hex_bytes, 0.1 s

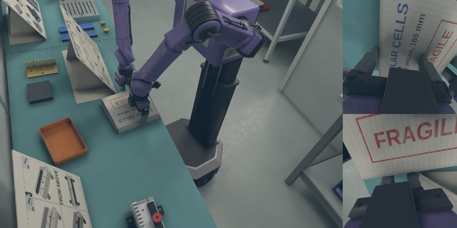R -121 953 955, 4 100 -7, -86 0 -52, 31. L -60 920 808, -8 99 14, -51 -17 85, 94. Base. Camera 1820, 7 75 66, 100 -10 0

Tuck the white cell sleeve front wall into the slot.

800800800800800800AB480180080D8277F17FD010800800800
